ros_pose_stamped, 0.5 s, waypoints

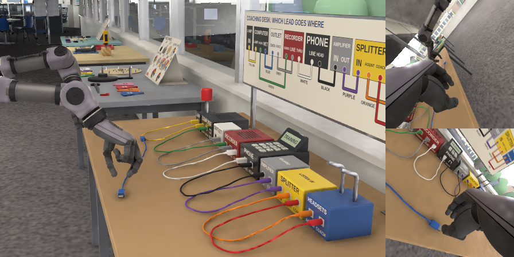R 589 -289 867, 0 -17 -98, 100 0 0, 24, tips 15 28 124, 22 66 125, 5 67 125, -11 40 66, -27 38 59. L 423 106 894, 23 -18 -96, -18 96 -22, 29, tips 15 -25 125, 22 -69 125, 5 -69 125, -11 -40 66, -27 -38 60. Base. Camera 689 -1460 1291, 7 96 -26, 100 -7 0
right_pose: {position: {x: 0.5892, y: -0.2887, z: 0.8670}, orientation: {x: 0.703, y: 0.706, z: -0.061, w: 0.061}}
right_gripper: {position: 0.0238}
right_thumb: {thumb_x: 0.0153, thumb_y: 0.0278, thumb_z: 0.1243}
right_index: {index_x: 0.0222, index_y: 0.0665, index_z: 0.1253}
right_middle: {middle_x: 0.0050, middle_y: 0.0667, middle_z: 0.1250}
right_ring: {ring_x: -0.0113, ring_y: 0.0399, ring_z: 0.0662}
right_little: {little_x: -0.0271, little_y: 0.0377, little_z: 0.0593}
left_pose: {position: {x: 0.4228, y: 0.1061, z: 0.8943}, orientation: {x: -0.101, y: 0.984, z: -0.103, w: 0.108}}
left_gripper: {position: 0.0289}
left_thumb: {thumb_x: 0.0148, thumb_y: -0.0249, thumb_z: 0.1246}
left_index: {index_x: 0.0224, index_y: -0.0686, index_z: 0.1254}
left_middle: {middle_x: 0.0050, middle_y: -0.0689, middle_z: 0.1250}
left_ring: {ring_x: -0.0113, ring_y: -0.0402, ring_z: 0.0660}
left_little: {little_x: -0.0271, little_y: -0.0377, little_z: 0.0595}
base: {forward: 0.0000, left: 0.0000, turn_left: 0.000}

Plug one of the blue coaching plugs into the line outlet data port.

right_pose: {position: {x: 0.5863, y: -0.2799, z: 0.8159}, orientation: {x: 0.698, y: 0.711, z: -0.061, w: 0.062}}
right_gripper: {position: 0.0226}
right_thumb: {thumb_x: 0.0152, thumb_y: 0.0279, thumb_z: 0.1242}
right_index: {index_x: 0.0222, index_y: 0.0658, index_z: 0.1253}
right_middle: {middle_x: 0.0050, middle_y: 0.0657, middle_z: 0.1249}
right_ring: {ring_x: -0.0113, ring_y: 0.0399, ring_z: 0.0665}
right_little: {little_x: -0.0271, little_y: 0.0377, little_z: 0.0603}
left_pose: {position: {x: 0.4229, y: 0.1062, z: 0.8944}, orientation: {x: -0.101, y: 0.984, z: -0.103, w: 0.107}}
left_gripper: {position: 0.0291}
left_thumb: {thumb_x: 0.0149, thumb_y: -0.0247, thumb_z: 0.1246}
left_index: {index_x: 0.0222, index_y: -0.0687, index_z: 0.1254}
left_middle: {middle_x: 0.0050, middle_y: -0.0685, middle_z: 0.1250}
left_ring: {ring_x: -0.0115, ring_y: -0.0403, ring_z: 0.0658}
left_little: {little_x: -0.0271, little_y: -0.0377, little_z: 0.0593}
base: {forward: 0.0000, left: 0.0002, turn_left: 0.000}
